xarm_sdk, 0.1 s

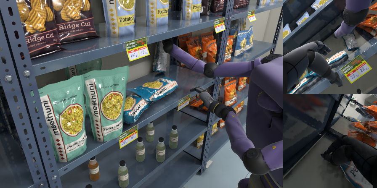R 594 -755 1224, 62 -74 27, -77 -64 1, 0, tips 22 35 105, 26 43 108, 7 42 108. L 442 -255 967, 50 -68 -53, -33 41 -85, 83, tips 17 11 104, 26 -92 107, 7 -92 107. Camera 732 795 1547, 0 -89 -46, -100 0 -1
right.set_servo_cartesian([594.2, -755.3, 1224.1, 1.2, -74.2, 128.6])
right.set_gripper_position(0)
right.move_thumb(21.6, 34.9, 104.8)
right.move_index(26.3, 42.5, 107.9)
right.move_middle(7.2, 42.5, 107.9)
left.set_servo_cartesian([441.6, -255.4, 967.0, -122.1, -1.2, -142.9])
left.set_gripper_position(850)
left.move_thumb(16.8, 10.8, 104.2)
left.move_index(26.3, -91.8, 106.6)
left.move_middle(7.2, -91.8, 106.6)

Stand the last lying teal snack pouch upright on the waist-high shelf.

right.set_servo_cartesian([596.0, -752.4, 1218.5, 0.7, -73.6, 130.3])
right.move_thumb(20.5, 58.9, 93.0)
right.move_index(26.3, 21.7, 93.5)
right.move_middle(7.2, 29.5, 100.8)
left.set_servo_cartesian([441.5, -255.3, 967.2, -122.1, -1.2, -142.9])
